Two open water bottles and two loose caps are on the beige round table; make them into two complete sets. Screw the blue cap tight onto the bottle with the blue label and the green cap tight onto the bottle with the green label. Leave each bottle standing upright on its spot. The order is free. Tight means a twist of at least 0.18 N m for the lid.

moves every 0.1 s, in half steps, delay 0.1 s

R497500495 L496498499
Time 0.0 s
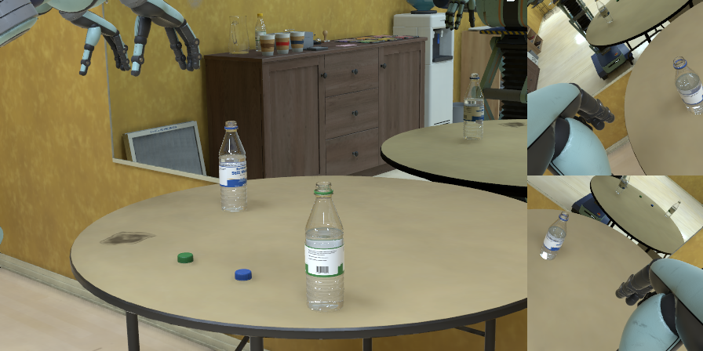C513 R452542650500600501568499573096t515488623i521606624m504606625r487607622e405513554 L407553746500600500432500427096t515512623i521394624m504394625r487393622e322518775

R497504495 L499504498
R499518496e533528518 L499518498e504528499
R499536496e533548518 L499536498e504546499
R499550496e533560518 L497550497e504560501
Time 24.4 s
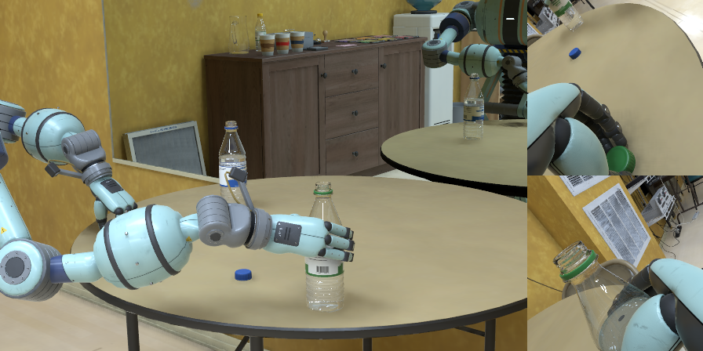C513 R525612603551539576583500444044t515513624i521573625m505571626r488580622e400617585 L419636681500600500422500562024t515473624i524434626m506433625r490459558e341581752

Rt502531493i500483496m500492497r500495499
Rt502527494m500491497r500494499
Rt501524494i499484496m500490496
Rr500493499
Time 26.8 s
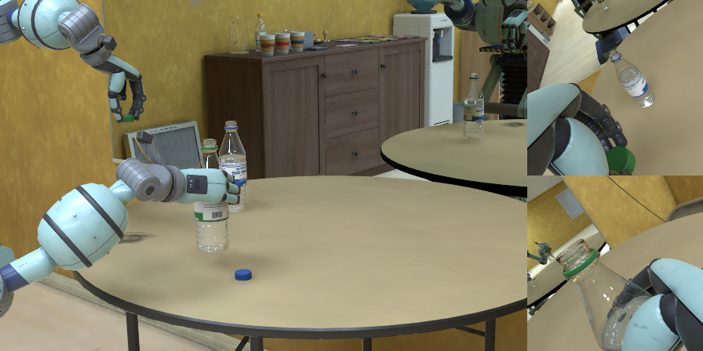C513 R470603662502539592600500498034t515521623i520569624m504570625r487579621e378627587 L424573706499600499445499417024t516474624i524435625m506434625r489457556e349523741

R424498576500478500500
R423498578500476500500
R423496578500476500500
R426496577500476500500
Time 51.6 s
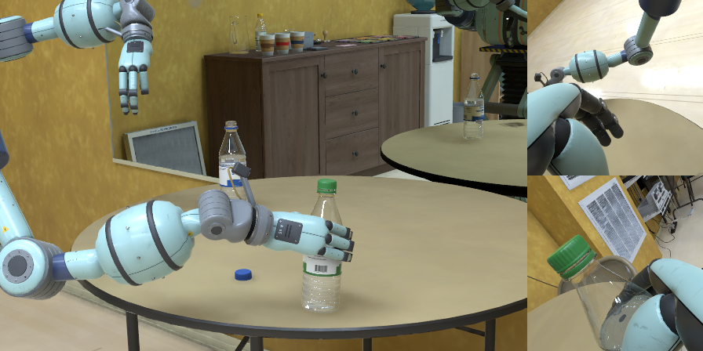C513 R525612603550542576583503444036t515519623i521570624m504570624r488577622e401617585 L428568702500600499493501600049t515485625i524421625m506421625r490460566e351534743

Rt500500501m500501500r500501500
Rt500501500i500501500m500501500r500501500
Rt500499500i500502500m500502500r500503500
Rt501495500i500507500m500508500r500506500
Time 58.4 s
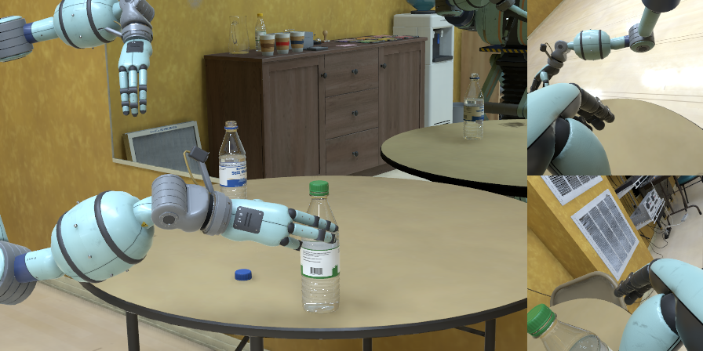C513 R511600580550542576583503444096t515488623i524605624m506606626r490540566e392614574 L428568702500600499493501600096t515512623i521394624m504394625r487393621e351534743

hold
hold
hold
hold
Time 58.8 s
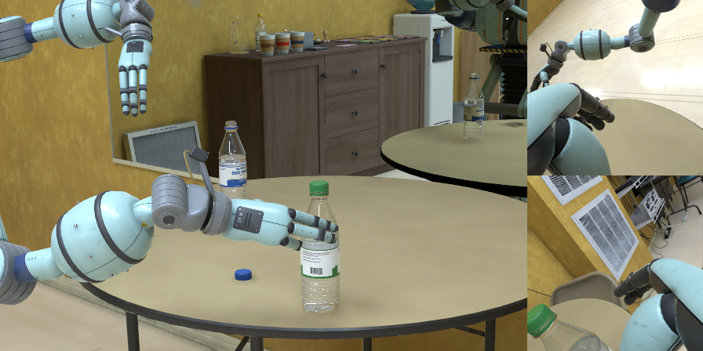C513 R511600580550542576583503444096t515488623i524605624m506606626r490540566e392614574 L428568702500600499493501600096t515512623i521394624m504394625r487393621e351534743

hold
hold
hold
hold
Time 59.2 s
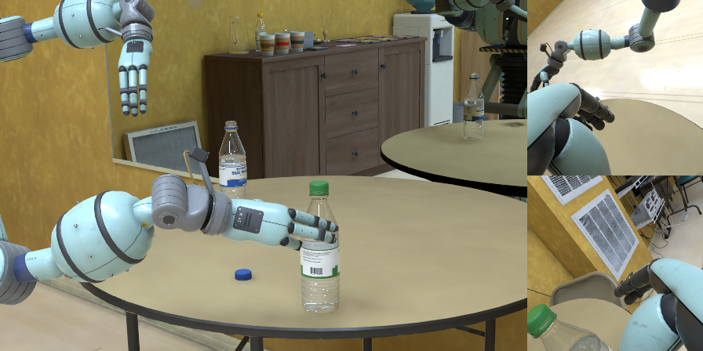C513 R511600580550542576583503444096t515488623i524605624m506606626r490540566e392614574 L428568702500600499493501600096t515512623i521394624m504394625r487393621e351534743

hold
hold
hold
hold
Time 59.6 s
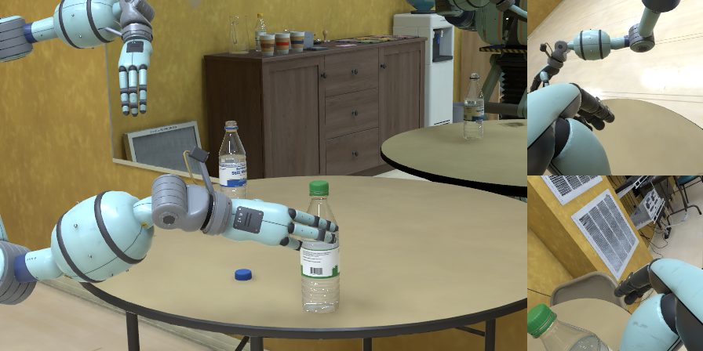C513 R511600580550542576583503444096t515488623i524605624m506606626r490540566e392614574 L428568702500600499493501600096t515512623i521394624m504394625r487393621e351534743

hold
hold
hold
hold
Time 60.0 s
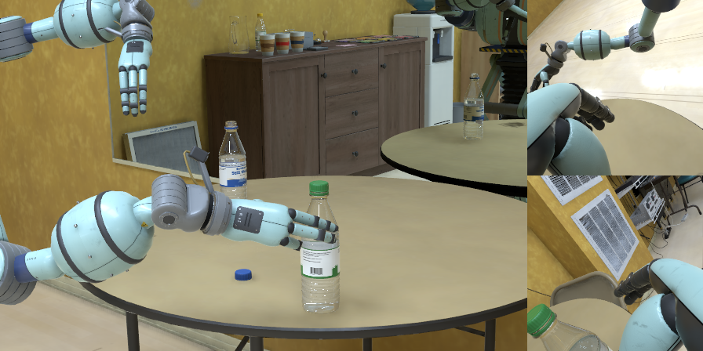C513 R511600580550542576583503444096t515488623i524605624m506606626r490540566e392614574 L428568702500600499493501600096t515512623i521394624m504394625r487393621e351534743

hold
hold
hold
hold
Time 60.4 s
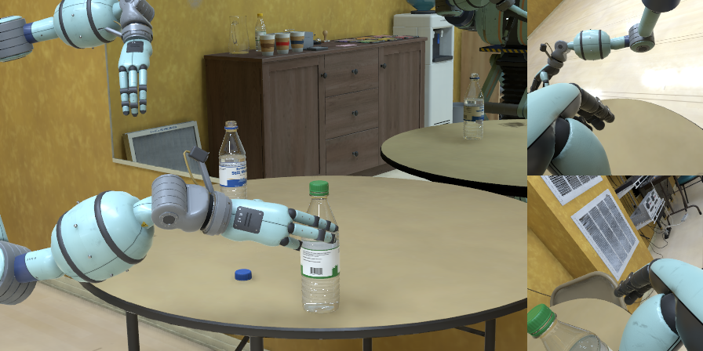C513 R511600580550542576583503444096t515488623i524605624m506606626r490540566e392614574 L428568702500600499493501600096t515512623i521394624m504394625r487393621e351534743

hold
hold
hold
hold
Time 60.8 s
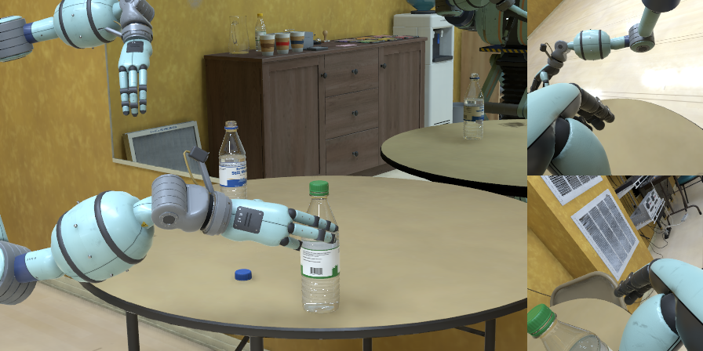C513 R511600580550542576583503444096t515488623i524605624m506606626r490540566e392614574 L428568702500600499493501600096t515512623i521394624m504394625r487393621e351534743

hold
hold
hold
hold
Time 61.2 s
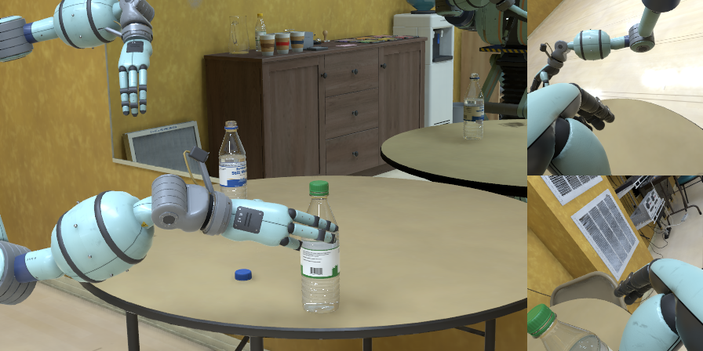C513 R511600580550542576583503444096t515488623i524605624m506606626r490540566e392614574 L428568702500600499493501600096t515512623i521394624m504394625r487393621e351534743

hold
hold
hold
hold
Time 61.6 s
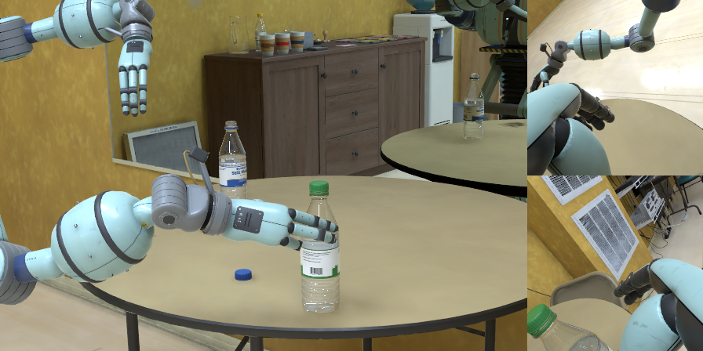C513 R511600580550542576583503444096t515488623i524605624m506606626r490540566e392614574 L428568702500600499493501600096t515512623i521394624m504394625r487393621e351534743

hold
hold
hold
hold
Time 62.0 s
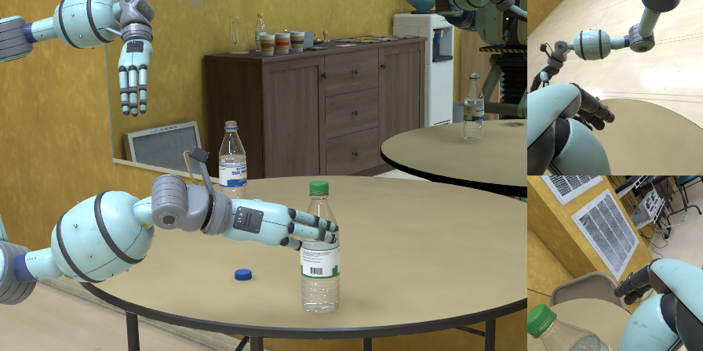C513 R511600580550542576583503444096t515488623i524605624m506606626r490540566e392614574 L428568702500600499493501600096t515512623i521394624m504394625r487393621e351534743

hold
hold
hold
hold
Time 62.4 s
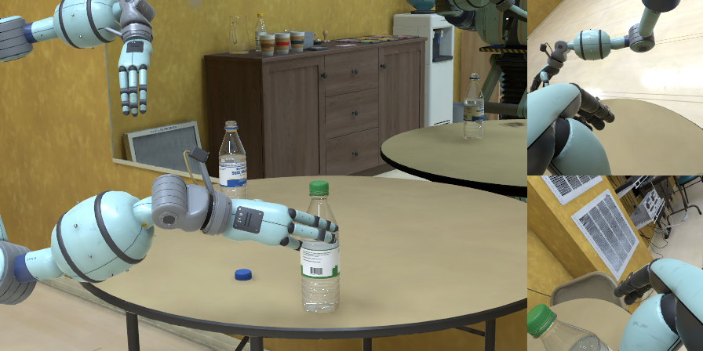C513 R511600580550542576583503444096t515488623i524605624m506606626r490540566e392614574 L428568702500600499493501600096t515512623i521394624m504394625r487393621e351534743

hold
hold
hold
hold
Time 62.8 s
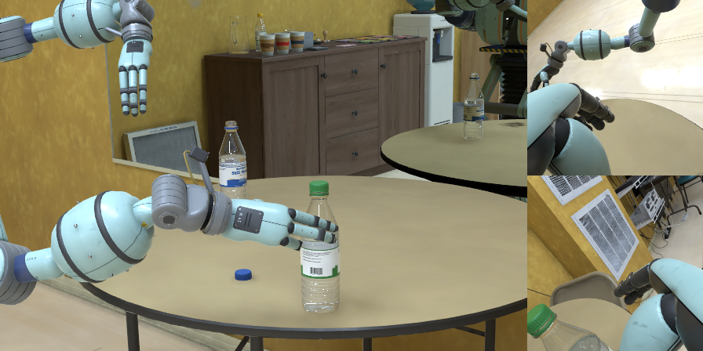C513 R511600580550542576583503444096t515488623i524605624m506606626r490540566e392614574 L428568702500600499493501600096t515512623i521394624m504394625r487393621e351534743

hold
hold
hold
hold
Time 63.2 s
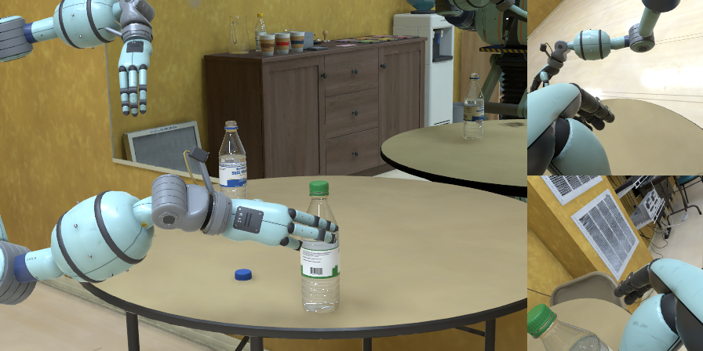C513 R511600580550542576583503444096t515488623i524605624m506606626r490540566e392614574 L428568702500600499493501600096t515512623i521394624m504394625r487393621e351534743

hold
hold
hold
hold
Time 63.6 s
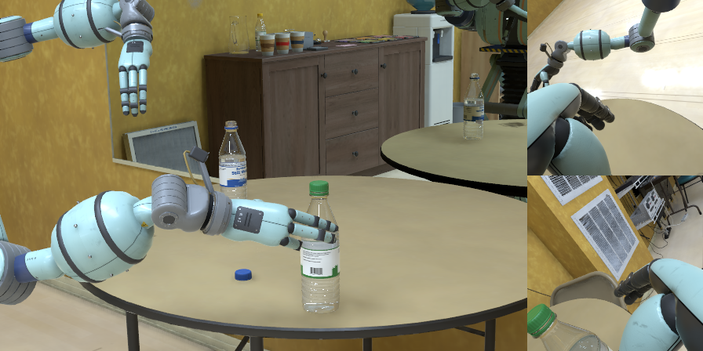C513 R511600580550542576583503444096t515488623i524605624m506606626r490540566e392614574 L428568702500600499493501600096t515512623i521394624m504394625r487393621e351534743

hold
hold
hold
hold
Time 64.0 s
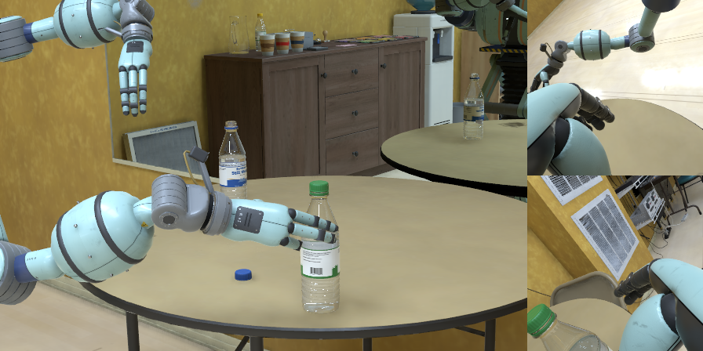C513 R511600580550542576583503444096t515488623i524605624m506606626r490540566e392614574 L428568702500600499493501600096t515512623i521394624m504394625r487393621e351534743

hold
hold
hold
hold
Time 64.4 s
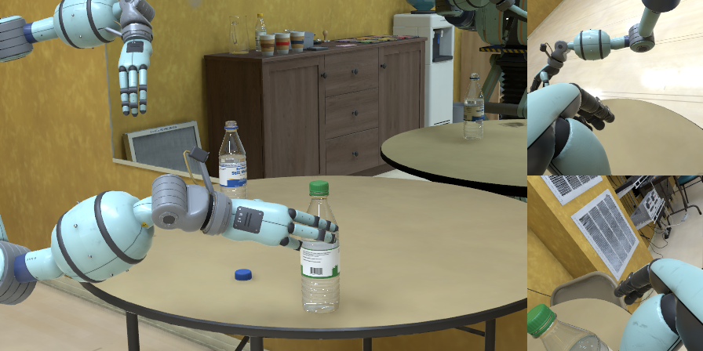C513 R511600580550542576583503444096t515488623i524605624m506606626r490540566e392614574 L428568702500600499493501600096t515512623i521394624m504394625r487393621e351534743

hold
hold
hold
hold
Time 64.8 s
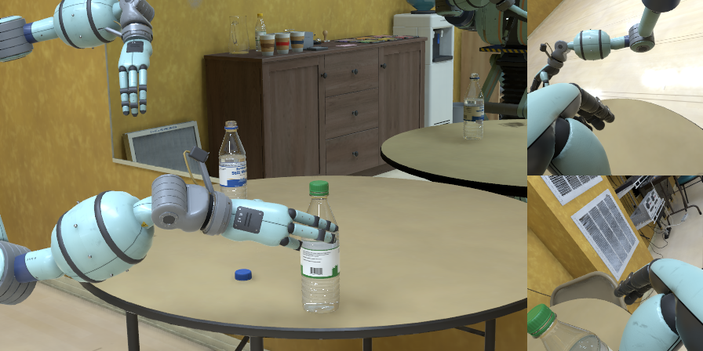C513 R511600580550542576583503444096t515488623i524605624m506606626r490540566e392614574 L428568702500600499493501600096t515512623i521394624m504394625r487393621e351534743

hold
hold
hold
hold
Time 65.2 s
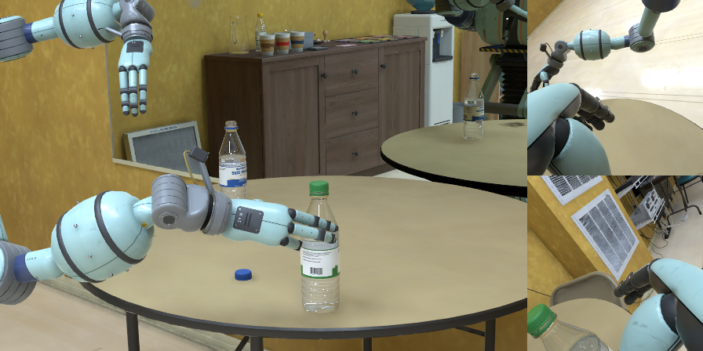C513 R511600580550542576583503444096t515488623i524605624m506606626r490540566e392614574 L428568702500600499493501600096t515512623i521394624m504394625r487393621e351534743

hold
hold
hold
hold
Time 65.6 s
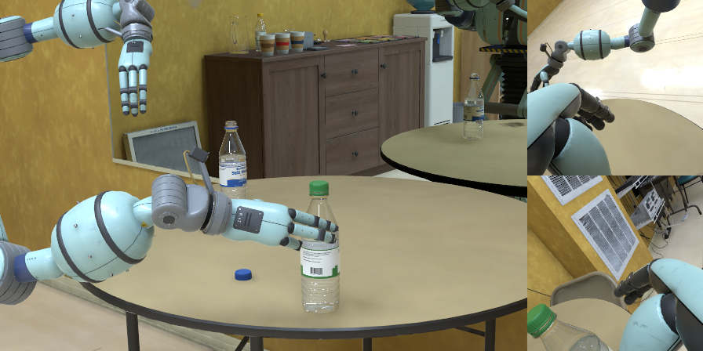C513 R511600580550542576583503444096t515488623i524605624m506606626r490540566e392614574 L428568702500600499493501600096t515512623i521394624m504394625r487393621e351534743

hold
hold
hold
hold
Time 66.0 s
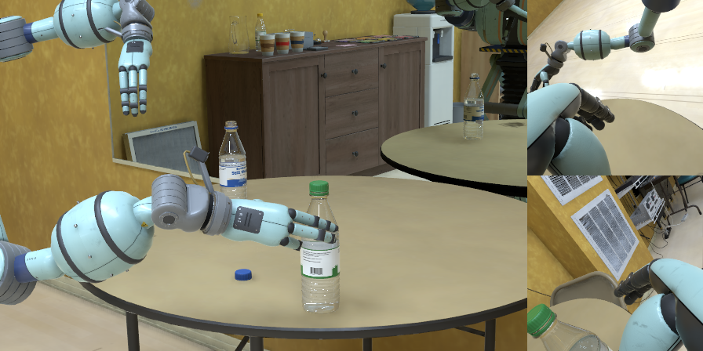C513 R511600580550542576583503444096t515488623i524605624m506606626r490540566e392614574 L428568702500600499493501600096t515512623i521394624m504394625r487393621e351534743

hold
hold
hold
hold
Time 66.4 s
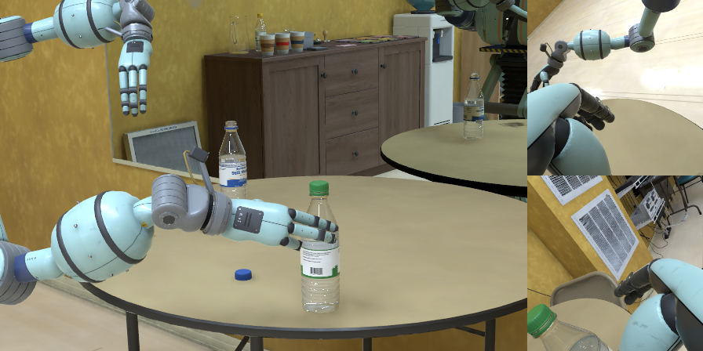C513 R511600580550542576583503444096t515488623i524605624m506606626r490540566e392614574 L428568702500600499493501600096t515512623i521394624m504394625r487393621e351534743

R481496504493488496500t500506501i500495501m500499500 L495506513497484497500t500494501i500506501m500502500r500502500
R461492507483474492500t500510501i500491501m500495500 L494514532493468496500t500493501i500507501m500505500r500505500
R442488511474462488500t500512501i500489501m500492500 L496520552489452493500i500506501r500505500
R431486514471456485500t500511500i500490500m500490500 L496522559487442493500m500505500r500505500
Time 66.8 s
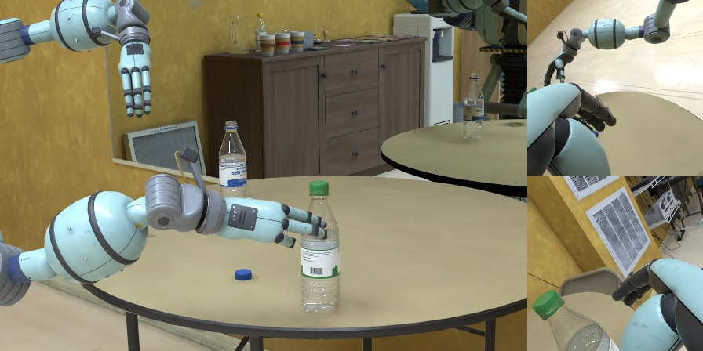C513 R505599582542546578589496454090t515496624i524598625m506603626r490540566e390614573 L428570706502600496478504598092t515506624i521401625m504397625r487397622e348535749

R426490515467450484500t500510500i500490500m500489500 L497524563487436493500m500504500r500504500e438520576
R429490520465448483500t500511500i500490500m500489500 L499526564487434493500e436514567
R440494527465446483500i500489500m500489500 L499526564486432490500m500501500r500501500e434508560
R450502535467446484500t500507500i500495500m500489500 L497528563486434490500
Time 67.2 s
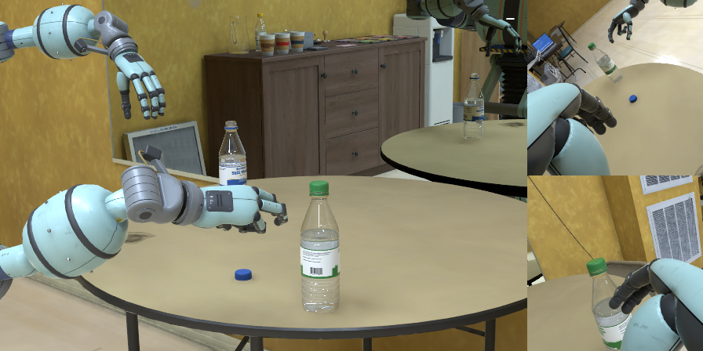C513 R490598586521562576597478490063t515509624i524585626m506589626r490540566e384611568 L428576719510599490438514577088t515505624i521402625m504402625r487401621e334537766

R466512547465446483500i500496500m500495500 L499526565485434492500
R482520557465448483500m500495500 L501524562485434492500
R495526563467450484500t500504500i500496500m500498500 L503524556482438491500e470476513
R501528562470454487500t500499500i500499500 L507522549477444492500e486464499
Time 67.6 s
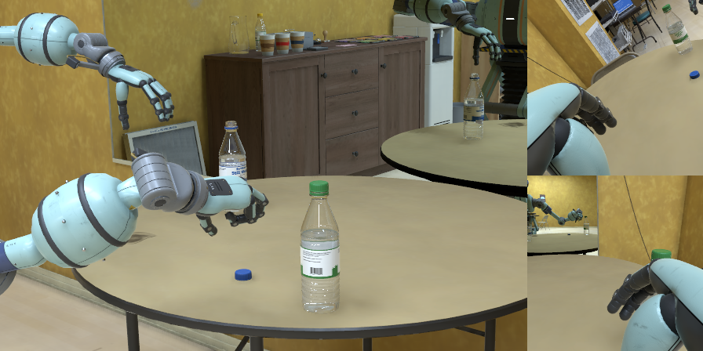C513 R484602596503578562589470533051t515514624i524580626m506581626r490540566e387608565 L429582733521597487411525538088t515505624i521402625m504402625r487401621e321533775

R504528561472458487500t500499500 L509520541475452494500e498474493
R504526559474460488500t500499500i500501500 L514520534471458493500e506514501
R505526557474462488500i500501500 L515524530469462492500e504558515
R505528563472458487500 L523526534463460491500e505596524
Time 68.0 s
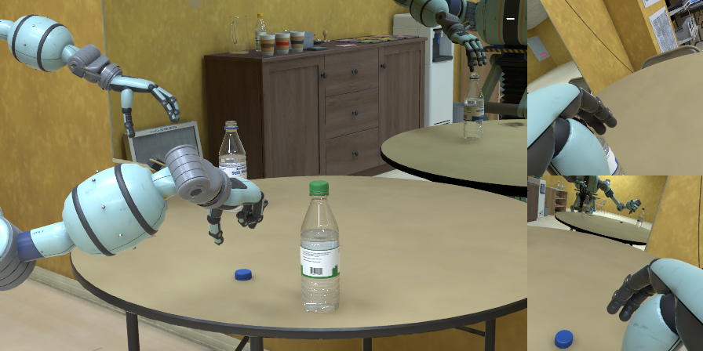C513 R485608608494589545571472564050t515514624i524579626m506580626r490540566e395603565 L433586742531592477405532501088t515505624i521402625m504402625r487401621e317525774

R503532571469454484500 L530528538455456489500e505620522
R505534573467452484500 L533530541450454486500e505632514
R503534573467452484500 L535530541450454486500
R501532562471456485500 L534530539450454486500
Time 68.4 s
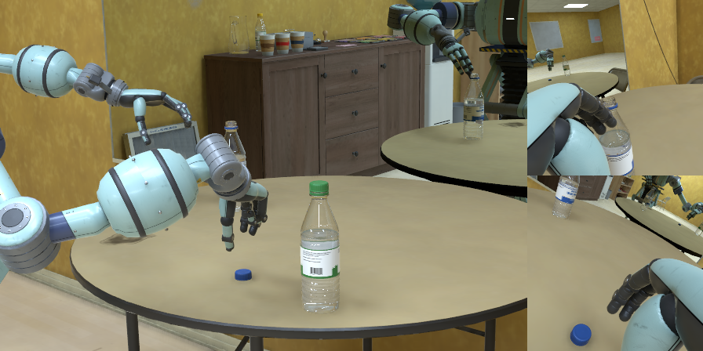C513 R486616623493598520543484589050t515514624i524579626m506580626r490540566e405597566 L441591751548579461414534461088t515505624i521402625m504402625r487401621e316547780

R501526554477462486500 L534528537450454486500
R500522543482470489500 L534530537450454484500
R498514533485478492500 L535526533452458484500
R497508520491486496500 L530526528458462488500e533578450
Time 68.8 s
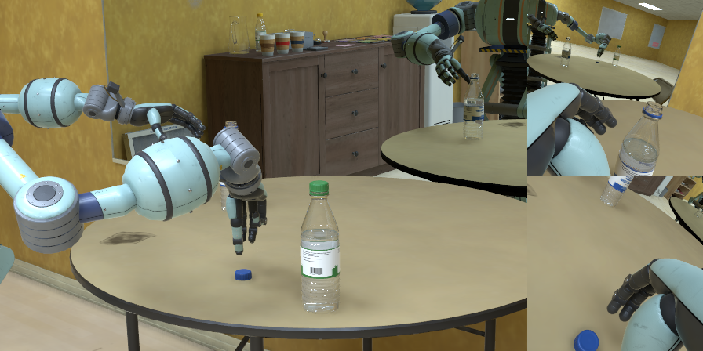C513 R487622633498600502518498598050t515514624i524579626m506580626r490540566e414590569 L449596760568558456435520426088t515505624i521402625m504402625r487401621e317574776

R496502507 L527520523464466489500e536552453
L520514517469472491500e533538459
L516510512477478492500e530530462
L509506506487486495500e525514475
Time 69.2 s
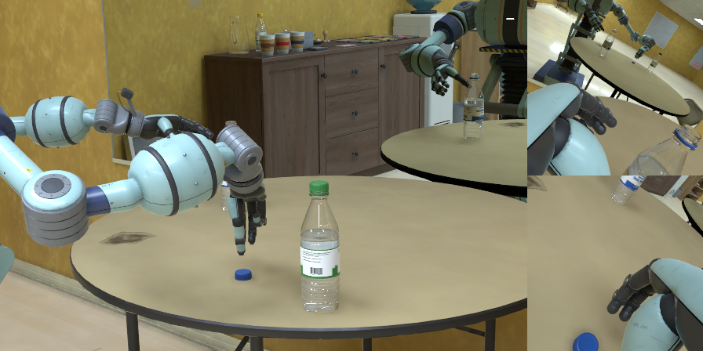C513 R487622635500600499514501599050t515514624i524579626m506580626r490540566e417588570 L455600766581542460455503411088t515505624i521402625m504402625r487401621e321587768

Le518502486
hold
L497498495
L497498495
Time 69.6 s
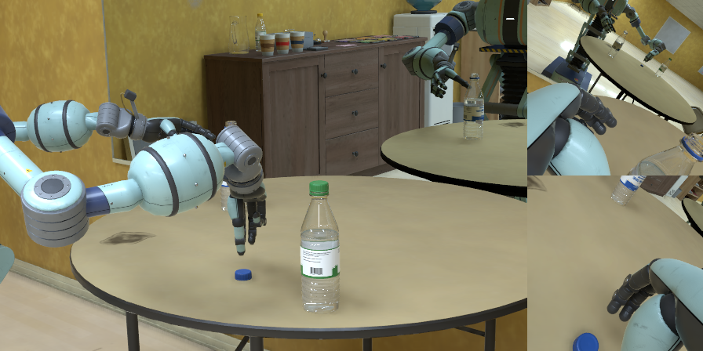C513 R487622635500600499514501599050t515514624i524579626m506580626r490540566e417588570 L456601767584539462459500409088t515505624i521402625m504402625r487401621e322590765

hold
hold
L499498494
hold
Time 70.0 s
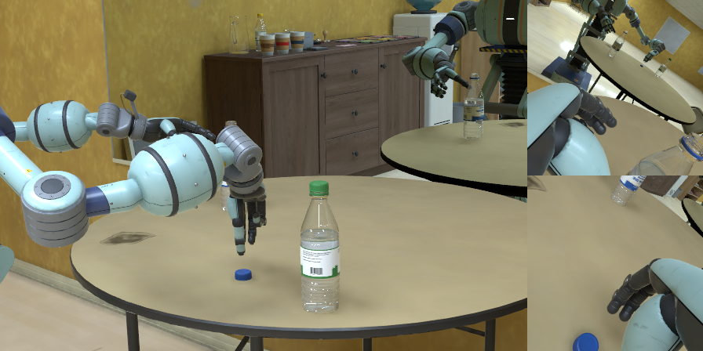C513 R487622635500600499514501599050t515514624i524579626m506580626r490540566e417588570 L456601767584539462459500409088t515505624i521402625m504402625r487401621e322590765

hold
L497498497
hold
R494504499 L503500495t500497500i500503500m500503500r500503500
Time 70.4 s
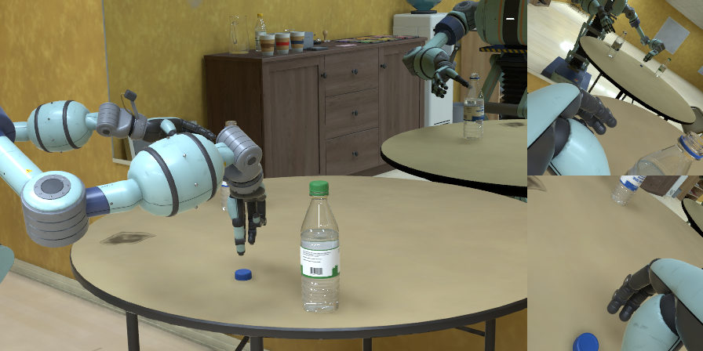C513 R487622635500600499514501599050t515514624i524579626m506580626r490540566e417588570 L456600766584539462459500409088t515505624i521402625m504402625r487401621e322590765

R494516501 L518508486t500494501i500502500m500501500
R491528502502500499500 L535514476t500498500i500501500r500501500
R491538504 L549522469t500499500i500501500m500501500r500501500
R491542504 L558526467t500501500e571480443
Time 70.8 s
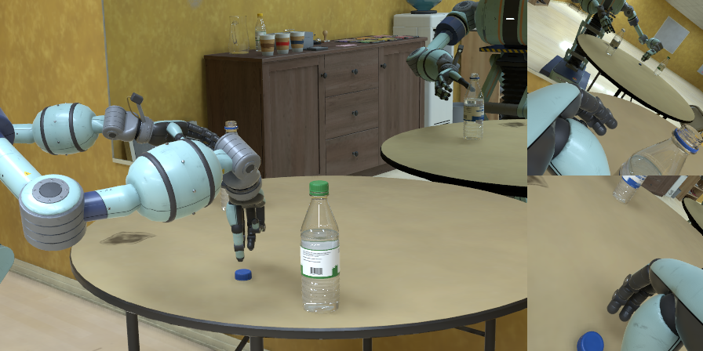C513 R487626635500600500514500599050t515514624i524579626m506580626r490540566e416589570 L462603764584539462458500409083t515501624i521404625m504403625r487403621e326590762

R494540501 L558526467500500500500e575464444
R496534499 L553524468m500501500e576456442
R496528499 L546522472500500502500e571456435
R496518499 L537520474e566458432
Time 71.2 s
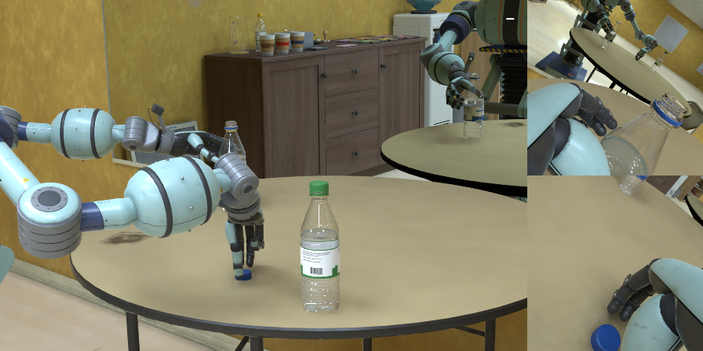C513 R486635636500600500514500599050t515514624i524579626m506580626r490540566e414593571 L474609757583539461458500409082t515502624i521405625m504404625r487404621e339586752

L524514479e556464438
L512508482500500500500
hold
hold
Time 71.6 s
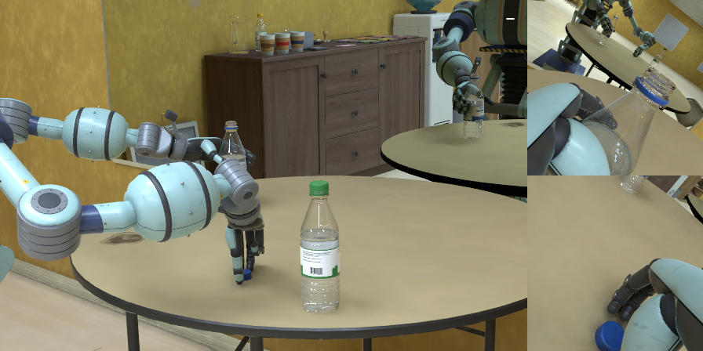C513 R486636636500600500514500599050t515514624i524579626m506580626r490540566e414593571 L481612754583539461458499409082t515502625i521405625m504405625r487404621e348580743

hold
hold
hold
hold
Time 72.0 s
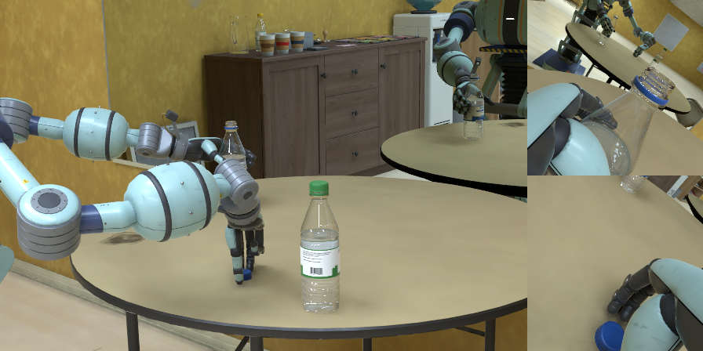C513 R486636636500600500514500599050t515514624i524579626m506580626r490540566e414593571 L481612755583539461458499409082t515502625i521405625m504405625r487404621e348580742

L487500493
hold
R496500499
hold
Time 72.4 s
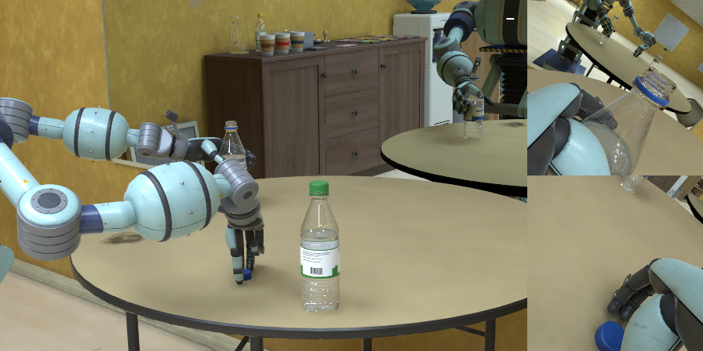C513 R486636636500600500514500599050t515514624i524579626m506580626r490540566e414593571 L481612755583539461458499409082t515502625i521405625m504405625r487404621e348580742

hold
hold
hold
hold
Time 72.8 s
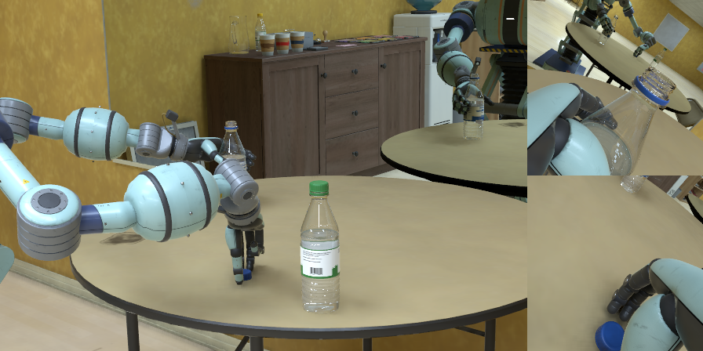C513 R486637636500600500514500599050t515514624i524579626m506580626r490540566e414593571 L481612755583539461458499409082t515502625i521405625m504405625r487404621e348580742

hold
hold
hold
Rt500503500i500496500m500496500 Lt500497500i500503500m500503500r500504500
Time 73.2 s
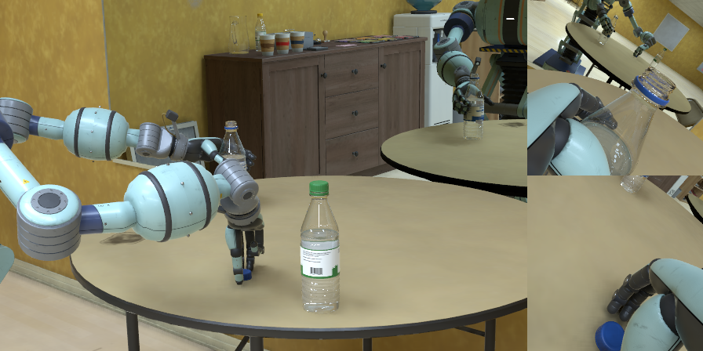C513 R486637636500600500514500599050t515514624i524579626m506580626r490540566e414593571 L481612755583539461458499409082t515502625i521405625m504405625r487404621e348580742

Rt500507500i500493500m500493500 Lt500496500i500505500m500505500r500505500
Rt500510500i500490500m500490500 Lt500496500m500505500r500505500
Rt500511500i500489500m500489500 Lt500496500i500505500m500505500r500505500
Rt500510500i500489500m500489500 Lt500496500i500505500m500505500r500505500
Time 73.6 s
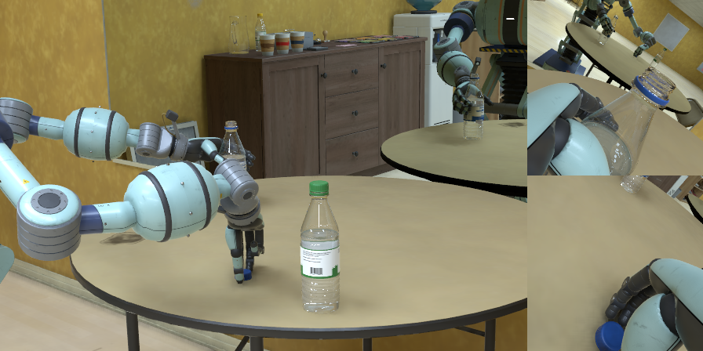C513 R486637636500600500514500599034t515522624i524571626m506571626r490540566e414593571 L481612755583539461458499409073t515498625i521410625m504410625r488409621e348580742

Rt500509500i500494500m500495500 Lt500496500i500505500m500505500r500505500
Rt500502499i500498499m500498499 Lt500496500i500505500m500505500r500505500
Rt501509497i499496498m500496497r500500499 Lt500496500i500505500m500505500r500505500
Rt501515495i499493497m500492496r500500497 Lt500496500i500505500m500505500r500505500
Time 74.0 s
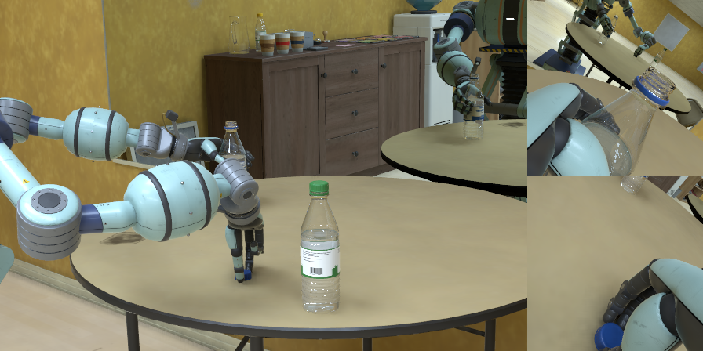C513 R486636636500600500514500599026t515525625i524565626m506567626r490540566e414593571 L481612755583539461458499409062t515493625i521416625m504416625r488416621e348580742

Rt501512497i499495499m500494498 Lt500496500i500505500m500505500r500505500
Rr500500497 Lt500496500i500505500m500505500r500500501
Rr500500497 Lt500496500i500505500m500505500r500499500
Lt500496500i500505500m500505500
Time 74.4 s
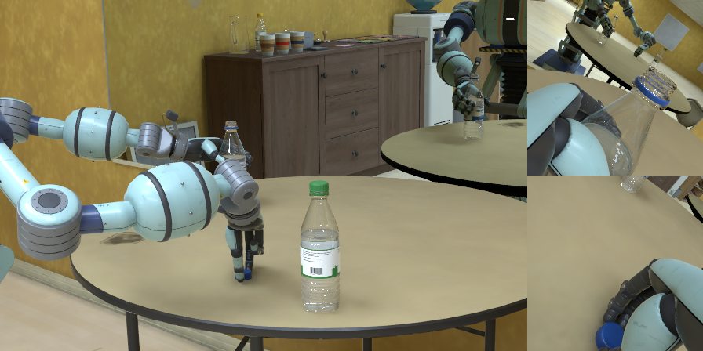C513 R486637636500600500514500599025t515526624i524565625m506566625r490540562e414593571 L481612755583539461458499409051t515488625i521423625m504422625r488418622e348580742

Rr500501497 Lt500496500i500505500m500505500
Lt500496500i500501500m500505500
Rr500501497 Lt500495499i500503499m500501499r500501500
Lt501484497i500509498m500504498r500502500
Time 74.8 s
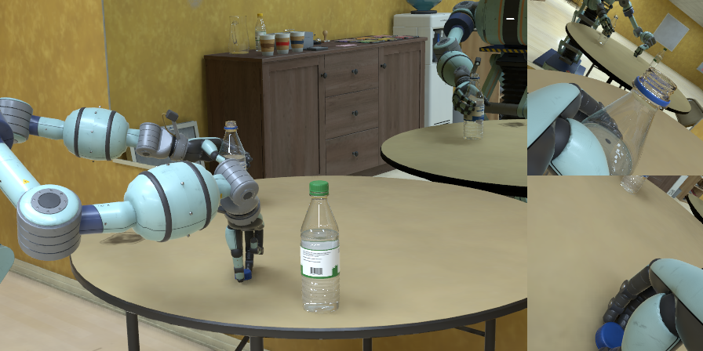C513 R486637636500600500514500599025t515526624i524565625m506566625r490541559e414593571 L481612755583539461458499409044t515485625i521426626m504426626r488418622e348580742

Lt502474494i499515496m500508497r500504500
Rr500501498 Lt502473493i499516496m500510497r500505500
Lt502474494i499516497m500512497r500505499
Lr500505499
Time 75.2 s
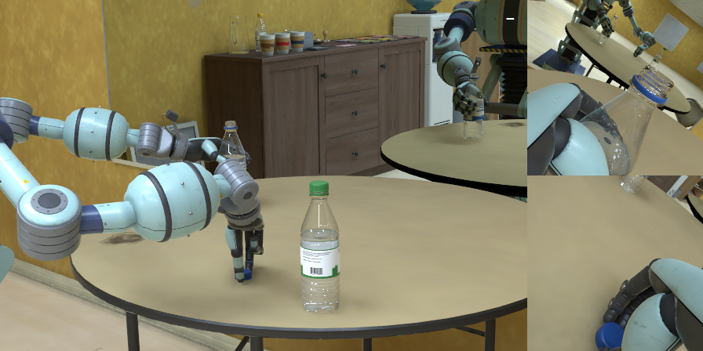C513 R486637636500600500514500599025t515526624i524565625m506566625r490542556e414593571 L481612755583539461458499409036t515479623i521429624m504426625r487419622e348580742

Lr500505499
hold
R496482499 L486488490
R496456501500498500500 L486466488
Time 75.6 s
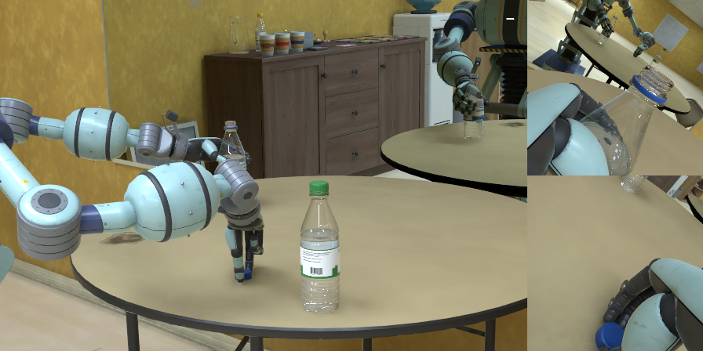C513 R486636636500600500514500599025t515526624i524565625m506566625r490542556e414593571 L481612755583539461458499409037t515480623i520429624m504427625r487420621e348580742

R489434510500488500500 L480452479e494478523
R478428521500474500500 L466458463502502500500e481488537
R470426530502462500500 L456470450502504500500e473508535
R463430541502450500500 L451484441e471524526
